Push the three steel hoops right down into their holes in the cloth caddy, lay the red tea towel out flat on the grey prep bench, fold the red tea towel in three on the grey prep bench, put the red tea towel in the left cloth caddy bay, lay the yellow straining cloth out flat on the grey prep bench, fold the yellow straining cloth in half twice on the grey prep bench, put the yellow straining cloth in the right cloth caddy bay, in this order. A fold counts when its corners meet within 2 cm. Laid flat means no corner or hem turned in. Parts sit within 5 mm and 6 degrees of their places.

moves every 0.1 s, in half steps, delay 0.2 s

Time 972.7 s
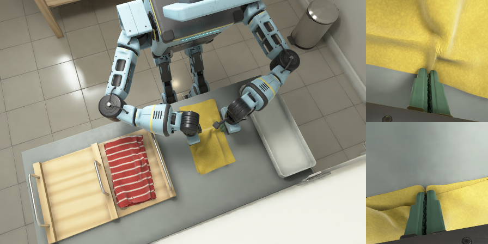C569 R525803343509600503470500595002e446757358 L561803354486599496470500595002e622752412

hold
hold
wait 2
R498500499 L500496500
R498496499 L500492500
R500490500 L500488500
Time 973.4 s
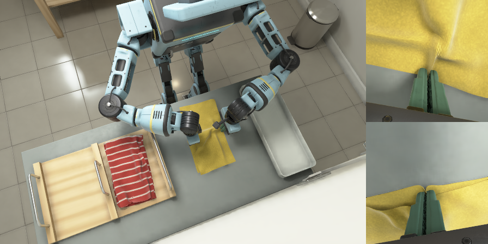C569 R525803343509600503470500595002e446757358 L561803354486599496470500595003e622752412

R500484500 L502486501
R500478500e501482498 L502482501e501482498
R500474500 L502478501
R501472498 L501474498
R501470498 L501472498
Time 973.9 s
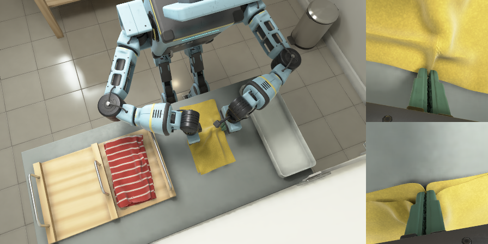C569 R525799343509600503470500595002e445754358 L562798354486599495470500595003e622750412

R501464496 L501466496
R502460494498500499500 L502460494498498499500
R502456494 L502454494
R502454494498498499500 L502450494
R503450493 L502450494498498499500
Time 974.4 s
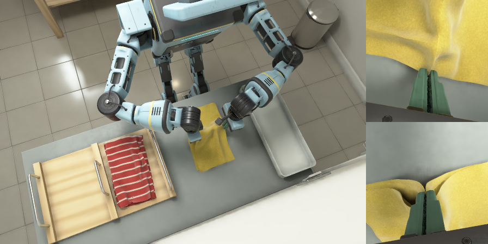C569 R526790342510600502470501595002e446750357 L562790353487599495469501595003e622745411

R504450491498500499500 L500454494
R503452486497500501500 L501454492498498499500
R504456484496498499500 L502454488496498499500
R507458483496498499500 L507456483494498498500
R508458479494498498500 L508460479494498498500e491468496
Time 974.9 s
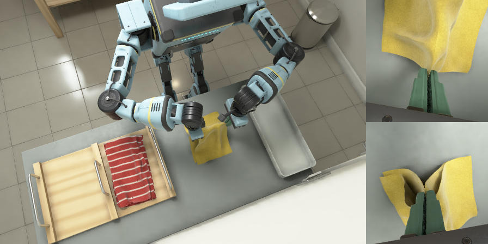C569 R526777339510600500469503595002e449744356 L562777351487599493468502595003e621739410

R510458474494498498500 L508460475494496498500
R511458472493498497500e511462500 L508460475493496497500
R511462472492498499500e508454501 L509462478493496497500
R508464473492498499500 L511462478493496497500
R508470475494498498500 L510468480494496498500
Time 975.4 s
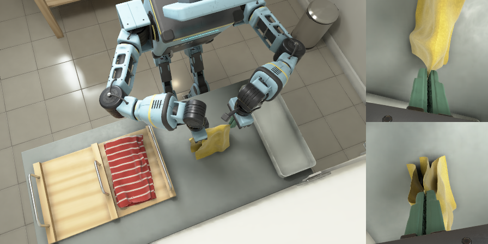C569 R529764332512599495467509594002e452736355 L564764345490599487465509593003e618731409

R507470477493498497500 L509470482494496498500
R507480483 L507480488496498499500
R507484488 L505484491
R503490493 L503492497
hold
